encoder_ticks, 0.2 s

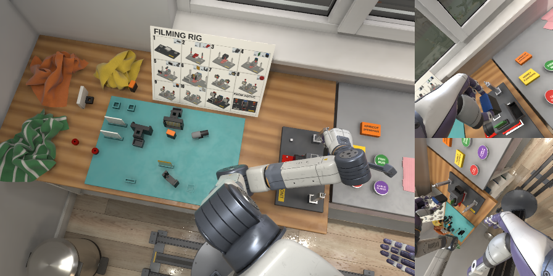R joints 39 64 -60 111 -58 65 -100, 365 -130 278, -47 88 4, 19 15 -97, 96, tips 15 -12 123, 21 106 124, 4 106 125, -13 107 122, -28 104 102. L joints 17 12 -31 120 -16 -112 57, 478 158 207, 0 0 -100, -82 -57 0, 21, tips 16 -21 124, 16 -70 125, 6 -45 62, -10 -42 56, -22 -42 51. Torso joints 903. Base. Camera 15 219 1139, 21 23 -95, 74 -68 0
2492,2781,1369,3312,1388,2786,911,96,15,-12,123,21,106,124,4,106,125,-13,107,122,-28,104,102,2237,2186,1692,3418,1868,774,2702,21,16,-21,124,16,-70,125,6,-45,62,-10,-42,56,-22,-42,51,903,0,0,2048

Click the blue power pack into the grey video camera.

2493,2782,1369,3316,1387,2785,915,96,15,-12,123,21,106,124,4,106,125,-13,107,122,-28,104,102,2241,2141,1637,3337,1823,804,2776,6,18,-44,118,19,-47,118,6,-45,62,-11,-43,56,-21,-41,52,902,0,0,2048
